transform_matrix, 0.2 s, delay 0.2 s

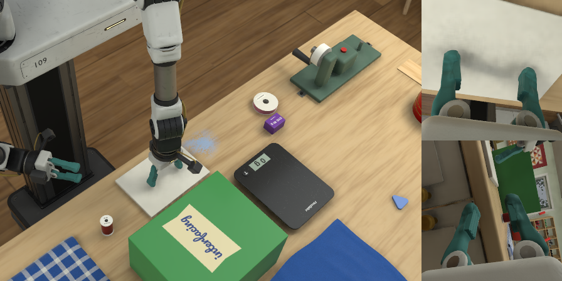R 246 -128 6, 82 57 0, 0 0 100, 32. L 404 35 29, 0 0 -100, -3 -100 0, 72. Camera 949 -476 1149, -38 47 -79, 69 72 9
right matrix: -0.574 0.001 0.819 0.246 0.819 0.001 0.574 -0.128 0.000 1.000 -0.001 0.006; gripper: 0.032
left matrix: 0.999 -0.033 0.000 0.404 -0.033 -0.999 0.001 0.035 0.000 -0.001 -1.000 0.029; gripper: 0.072

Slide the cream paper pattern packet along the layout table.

left matrix: 0.997 -0.077 0.000 0.398 -0.077 -0.997 0.001 0.029 0.000 -0.001 -1.000 0.017
